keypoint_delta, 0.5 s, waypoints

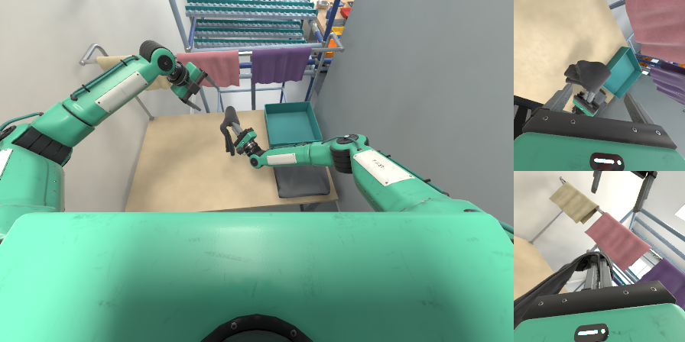R -111 599 563, -60 -29 75, 56 -82 13, 4. L -199 460 572, 38 87 32, 66 -49 56, 100. Base. Head 0 62. Camera 901, 0 89 47, 100 0 0

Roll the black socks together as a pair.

R494500503509489504497492493 L500500500 B500500500 E500500
